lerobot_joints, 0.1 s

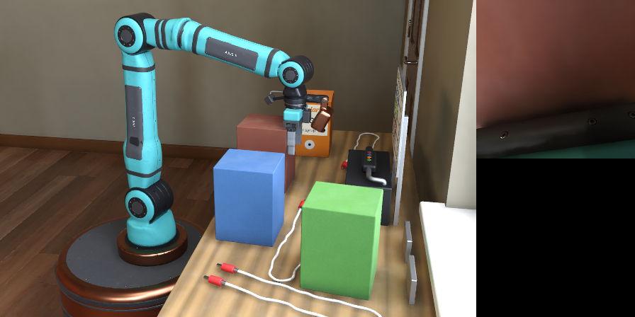R joints 28 -4 106 0 77 -9, 551 -263 132, 0 0 -100, 34 94 0, 80. Base. Camera 348 -1825 717, 2 93 -37, 100 -3 -2
{"j1.pos": 28.4, "j2.pos": -3.6, "j3.pos": 106.5, "j4.pos": 0.2, "j5.pos": 77.0, "j6.pos": -8.7, "grip.pos": 73, "forward.pos": 0.0, "left.pos": 0.0, "turn_left.pos": 0.0}

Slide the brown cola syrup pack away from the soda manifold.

{"j1.pos": 28.9, "j2.pos": -6.4, "j3.pos": 109.0, "j4.pos": 0.2, "j5.pos": 77.4, "j6.pos": -9.2, "grip.pos": 73, "forward.pos": 0.2, "left.pos": -0.1, "turn_left.pos": 0.0}
